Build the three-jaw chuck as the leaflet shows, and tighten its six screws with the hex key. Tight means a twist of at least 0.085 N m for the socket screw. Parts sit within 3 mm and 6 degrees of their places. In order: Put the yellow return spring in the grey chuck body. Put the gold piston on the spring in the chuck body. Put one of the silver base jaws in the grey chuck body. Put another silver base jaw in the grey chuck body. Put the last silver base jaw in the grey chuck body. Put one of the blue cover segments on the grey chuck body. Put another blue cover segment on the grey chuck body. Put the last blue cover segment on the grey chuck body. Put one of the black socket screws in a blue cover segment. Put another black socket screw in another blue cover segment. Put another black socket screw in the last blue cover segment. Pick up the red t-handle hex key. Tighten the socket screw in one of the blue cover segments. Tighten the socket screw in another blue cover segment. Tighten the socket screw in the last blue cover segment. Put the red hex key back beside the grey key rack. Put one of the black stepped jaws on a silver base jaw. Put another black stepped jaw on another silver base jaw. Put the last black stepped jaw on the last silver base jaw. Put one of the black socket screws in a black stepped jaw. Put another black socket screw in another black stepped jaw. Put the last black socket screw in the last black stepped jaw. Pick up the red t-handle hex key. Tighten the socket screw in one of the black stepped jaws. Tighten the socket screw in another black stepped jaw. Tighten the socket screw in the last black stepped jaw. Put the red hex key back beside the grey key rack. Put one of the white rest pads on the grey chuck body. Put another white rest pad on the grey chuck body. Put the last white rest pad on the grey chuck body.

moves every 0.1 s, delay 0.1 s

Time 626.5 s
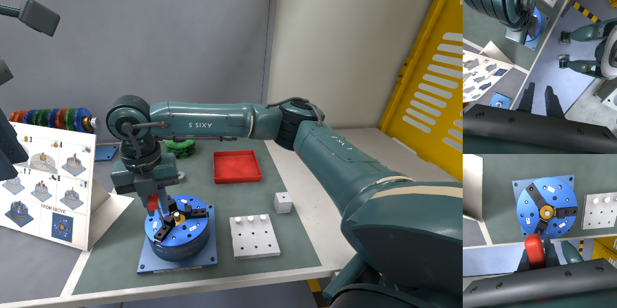C534 R458590327503600497599498515018e529545343 L436535297500600500537500407022e399490232 E463534

R499501500501556500500
R499501501501553500500
R499499501500533501500
R500498500500513501500
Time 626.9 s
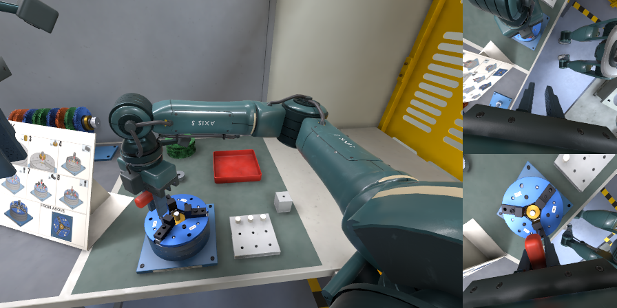C534 R457589327500600497576499434018e531544343 L436534297500600500537500407022e399490232 E463534

R500496500
R500495500500496500500
R500496500500475500500
R500499500500453500500
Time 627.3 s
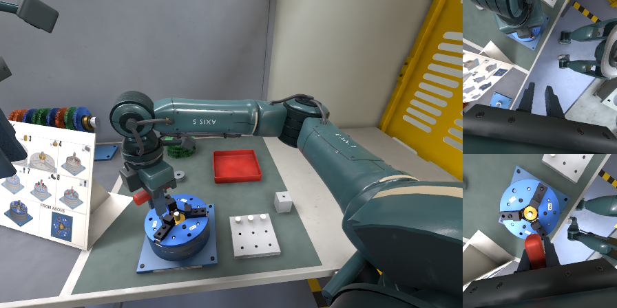C534 R457588327499600497574499432018e531543344 L436535297500600500537500407022e399490232 E463534

R500500500500442500500
R500500500500440499500
R501500500500439499500
R501500500500440500500
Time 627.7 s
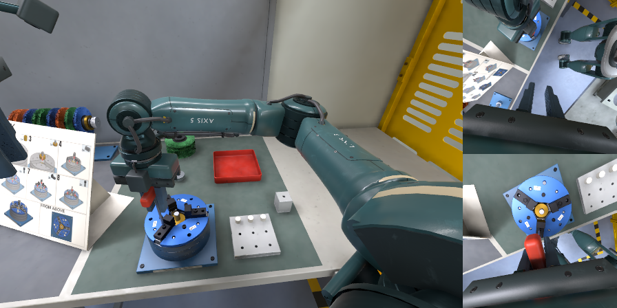C534 R457588327501600497600499502018e530543343 L436535297500600500537500407022e399490232 E463534

R501500500500440500500
R500500500500439500500
R500500501499439500500
R500500501499440499500
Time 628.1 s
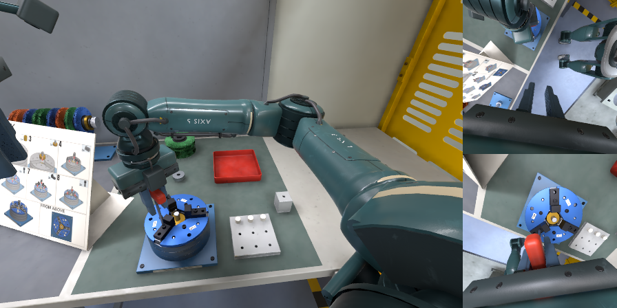C534 R458588327504600499553499585018e528543343 L436535297500600500537500407022e399490232 E463534

R500500500500440500500e500495500
R500500500500439500500
R500500501500439500500
R500500501500439500500
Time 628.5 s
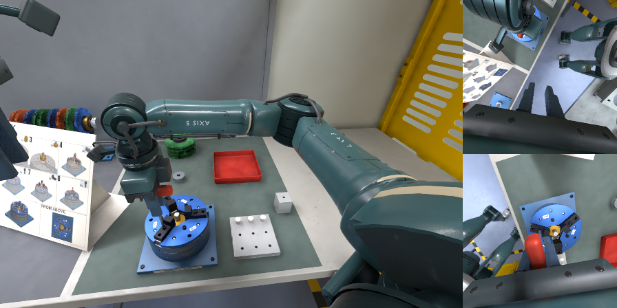C534 R458589327504600501480500598018e528543343 L436535297500600500537500407022e399490232 E463534

R500500500499439500500
R500499500499440499500
R499500500500439499500
R499500500500439500500
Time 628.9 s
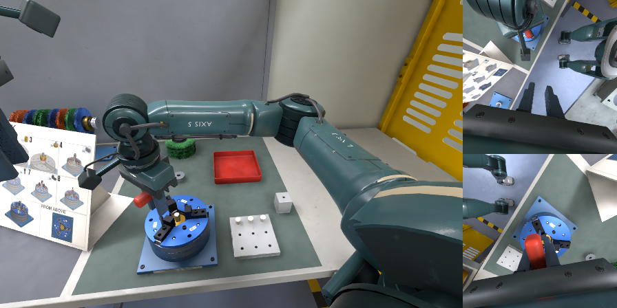C534 R458589328503600503411501547018e529543343 L436535297500600500537500407022e399491232 E463534

R500500500500440500500
R500500500500439500500
R499500500499440499500
R499500500499439499500
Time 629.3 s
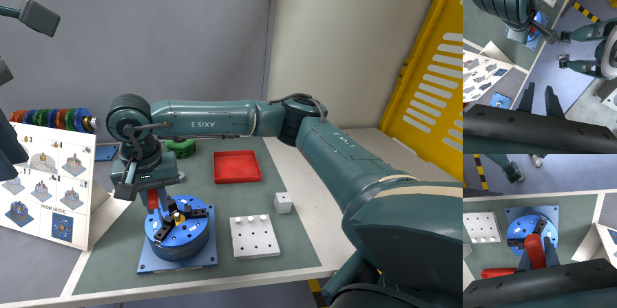C534 R458589328499600503408501462018e530543343 L436535297500600500537500407022e399491232 E463534

R499499499500439500500
R500500499500443500500e504497501
R500501499500463500500
R500503500
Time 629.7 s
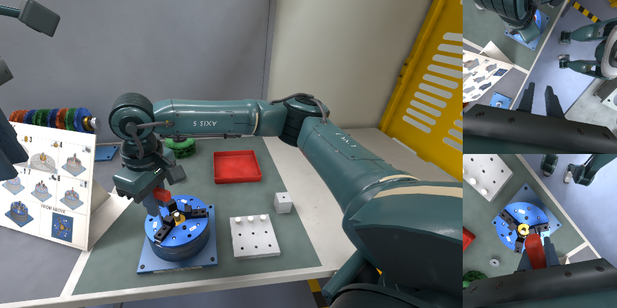C534 R457588327498600501476500403018e531541344 L436534297500600500537500407022e399490232 E463534

R500503500500498500500
R501504500
R501505500
hold
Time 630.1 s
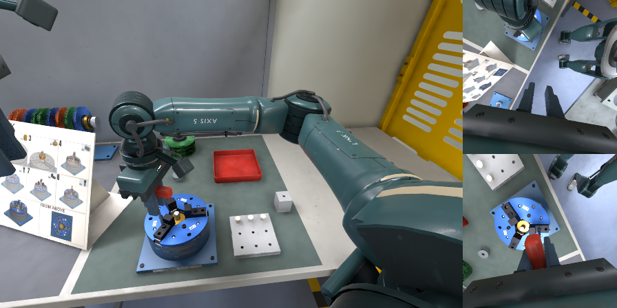C534 R457588328497600501481500402018e531541344 L436534297500600500537500407022e399490232 E463534

hold
R501503500
R501500500
R501499500
R501498500
R501499500500500500500
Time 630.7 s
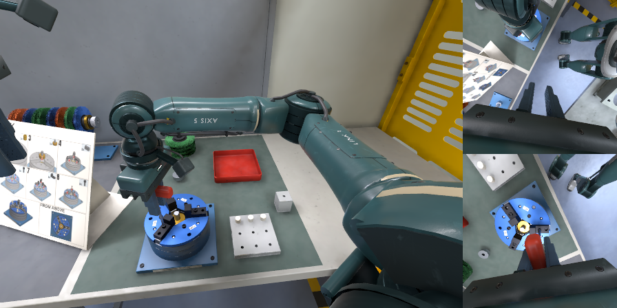C534 R457588327498600501481500402018e532541344 L436534297500600500537500407022e399490231 E463534

R501501500
R500504500
R500505500
R500504500
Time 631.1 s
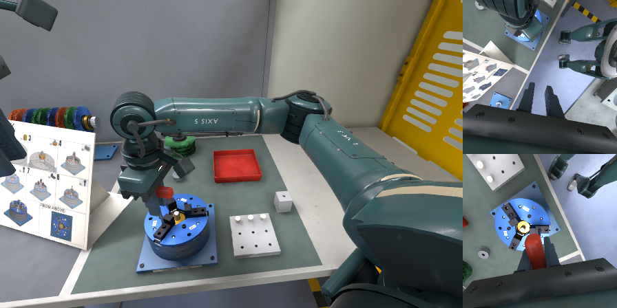C534 R458588327498600501481500402018e532541344 L436534297500600500537500407022e399490232 E463534

hold
hold
R500501500500522500500
R500501500500545500500
R500501500500555500500
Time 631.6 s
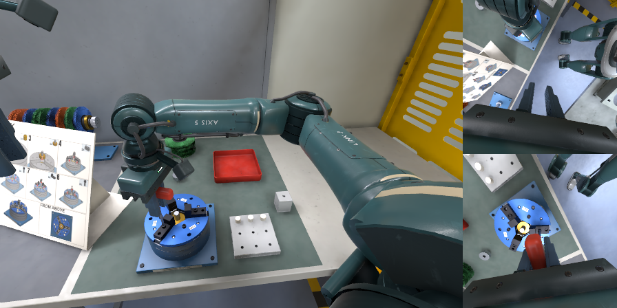C534 R458589328498600501471500404018e532542344 L436534297500600500537500407022e399490232 E463534

R501501500500555500500
R501501500500556500500
R501501500500557500500
R500501500500557500500
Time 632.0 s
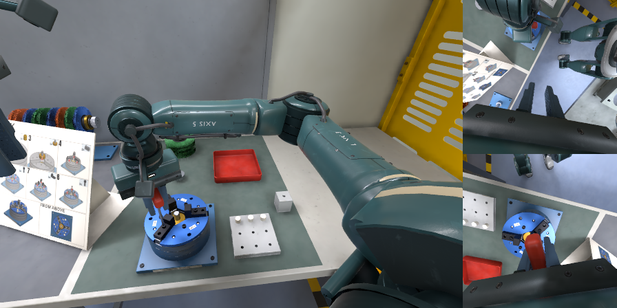C534 R458589328500600503407501464018e530542343 L436534297500600500537500407022e399490232 E463534

R500501500500557500500
R500501500500556501500
R501501500500556501500
R500501500500556501500
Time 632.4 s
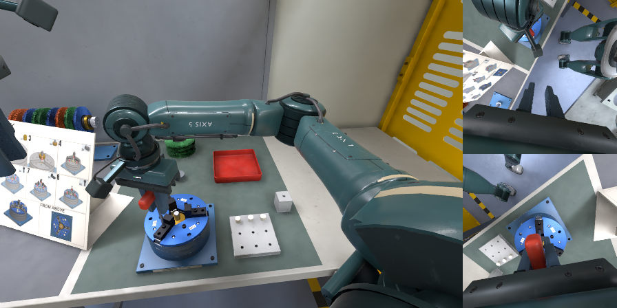C534 R458589328502600503406501534018e529542343 L436534297500600500537500407022e399490232 E463534

R500501500500556500500e499498500
R500501500500556500500
R500501499501556500500
R500501499501556500500
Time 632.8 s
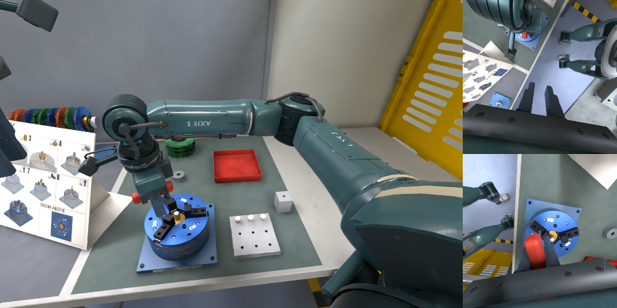C534 R458589328504600501460501592018e529542343 L436534297500600500537500407022e399490232 E463534

R500501500501555500500
R500501500500556501500
R500501500500556501500
R499501500501556500500
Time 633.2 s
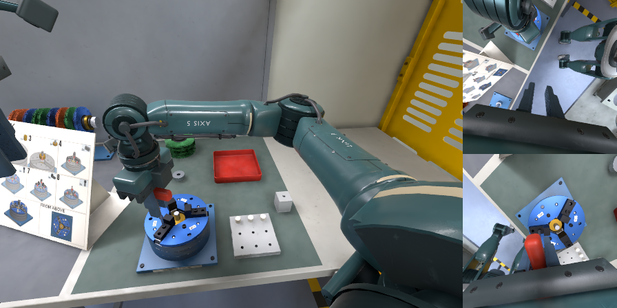C534 R458589327504600498548500588018e529543343 L436534297500600500537500407022e399490232 E463534

R499501500501557500500
R500501500500556500500
R500500501500556500500
R500500501500556500500
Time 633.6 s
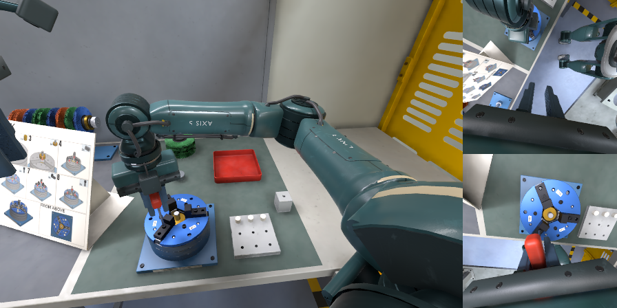C534 R458589327502600497594499535018e530544343 L436534297500600500537500407022e399490232 E463534

R500500500501556500500
R500500500501555500500e501498500
R500500500500553500500
R500499501500533500500
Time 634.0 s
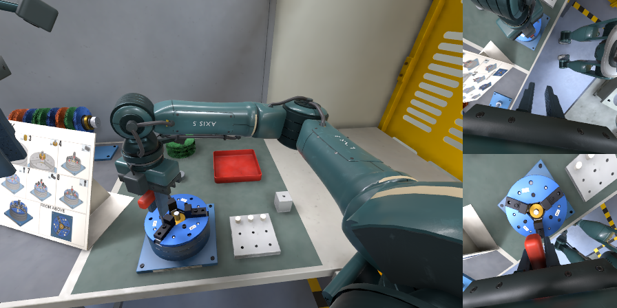C534 R458589327499600497585499448018e531544343 L436535297500600500537500407022e399490232 E463534

R500497500500513499500
R500495500
R500495500500496500500
R500497500500476500500
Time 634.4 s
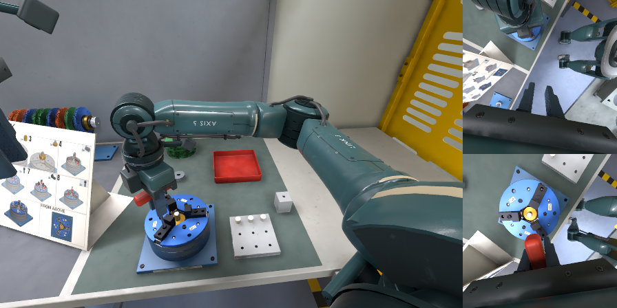C534 R458588327499600497573499432018e531544343 L436535297500600500537500407022e399490232 E463534

R500499500500453500500
R500500500500442500500
R501500499499440500500
R501500499499440500500
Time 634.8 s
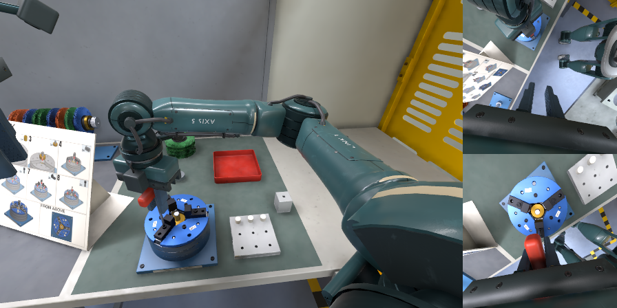C534 R458588327501600497600499491018e530544343 L436535297500600500537500407022e399490232 E463534

R500500500500439500500
R500500501500440500500
R500499501500440500500
R501500501500439500500
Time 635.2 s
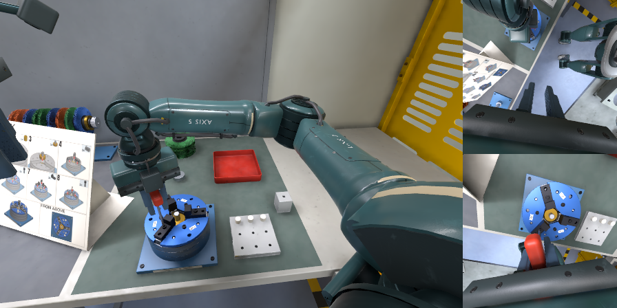C534 R458588327503600497578499562018e529544343 L436535297500600500537500407022e399490232 E463534

R500500500500439500500e498494500
R500500500500439499500
R500499500500439499500
R500500501499440500500
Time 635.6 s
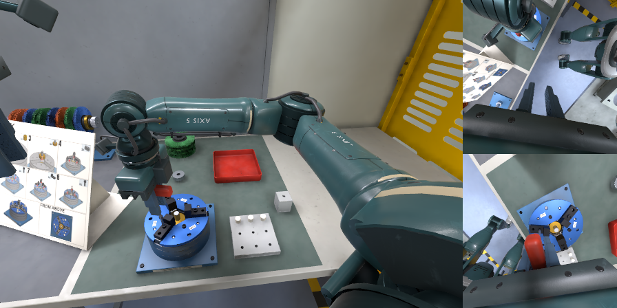C534 R458587327505600500501500600018e528541343 L436534297500600500537500407022e399490232 E463534

R500500501499439500500
R500500500500440500500
R499500500500439500500
R499500500500439500500
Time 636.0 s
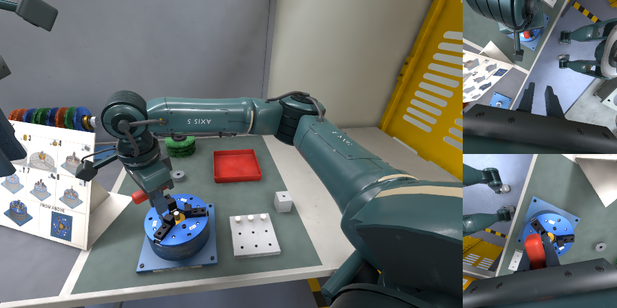C534 R458587327503600503417500556018e529542343 L436534297500600500537500407022e399490232 E463534

R500500500499440499500
R500500500499440499500
R500500500500439500500
R500500500500439500500
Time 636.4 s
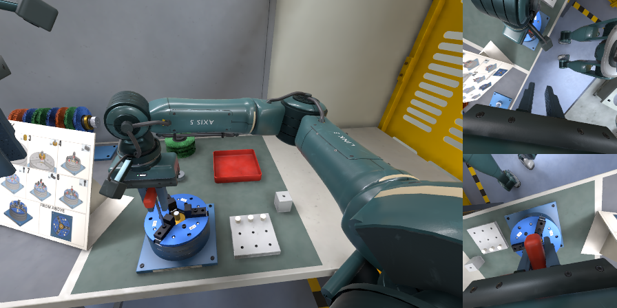C534 R458588328500600503404501472018e530542343 L436534297500600500537500407022e399490232 E463534

R499499500500438500500
R499499499500440499500
R500500499500444499500e501498500
R500502500500464500500
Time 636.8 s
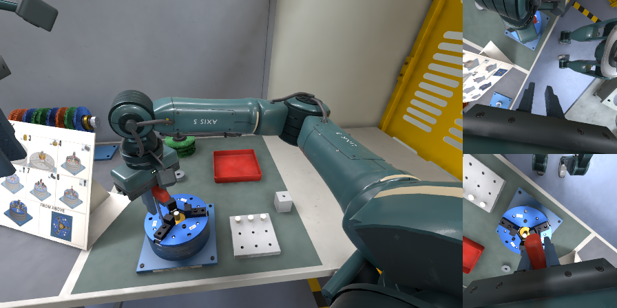C534 R458587328498600502452501413018e531542343 L436534297500600500537500407022e399490232 E463534

R500503500500486500500
R500504500
R500504500
hold
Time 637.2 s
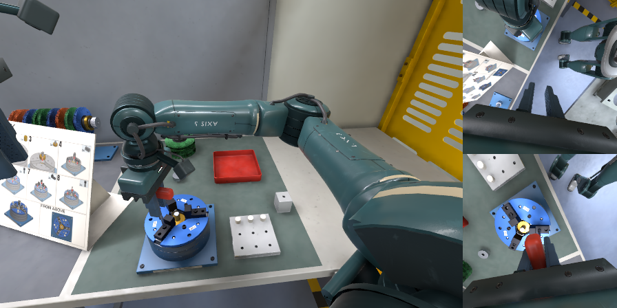C534 R458589327498600501482501402018e531543343 L436535297500600500537500407022e399490232 E463534

hold
hold
R500500500499522500500
R500500500500545500500
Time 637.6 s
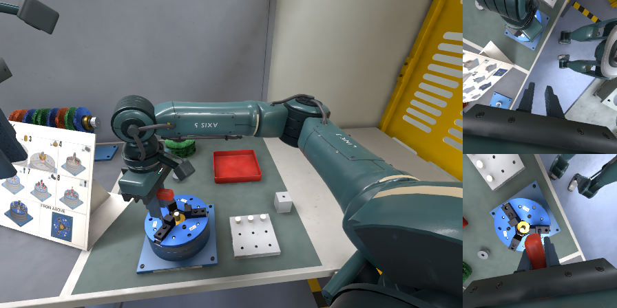C534 R458590328498600501479501402018e532543344 L436535297500600500537500407022e399490232 E463534

R500501500500556500500
R500501500500556501500
R500501500500556501500
R500501500500556501500
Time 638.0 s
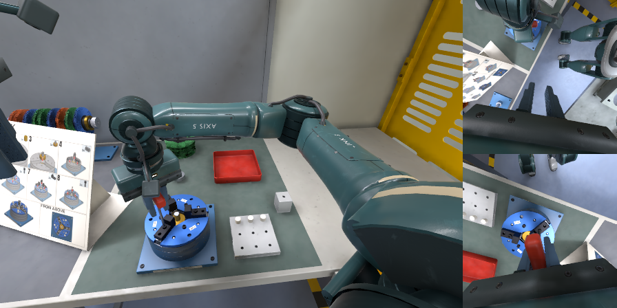C534 R458590328499600503415501447018e531543343 L436535297500600500537500407022e399490232 E463534

R500501500500555500500e498499500
R500501499500555501500
R500501499500556501500
R500501499500557501500
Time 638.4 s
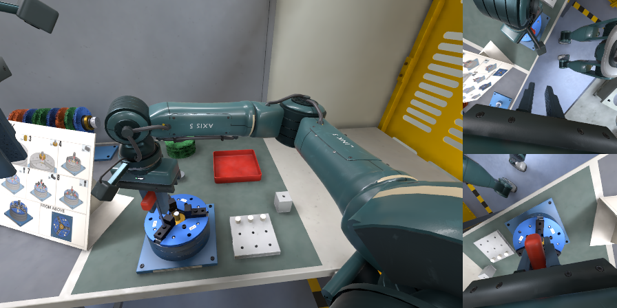C534 R458589328502600504403501524018e530543343 L436535297500600500537500407022e399490232 E463534

R500501500500556501500
R500501500500556501500
R500501500500557501500
R499501500500556500500
